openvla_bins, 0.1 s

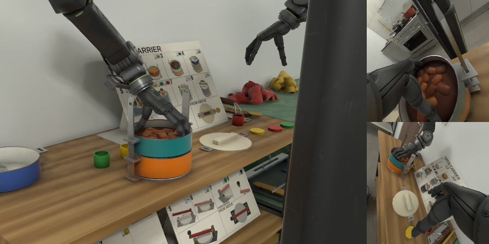R 236 -170 1158, -3 95 30, -100 -4 1, 81, tips 13 -10 103, 18 89 104, 3 89 105, -11 90 102, -24 88 86. L -63 35 985, -4 96 28, -92 -15 36, 81, tips 5 24 93, 18 -110 90, 3 -110 91, -10 -110 88, -26 -105 70. Base. Camera 414, 3 -95 -29

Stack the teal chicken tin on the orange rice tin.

128 128 128 128 128 128 255 128 128 128 128 128 128 128 128 128 128 128 128 128 128 128 129 127 127 128 128 128 255 128 127 129 128 129 129 128 128 128 129 129 129 128 129 129 128 128 128
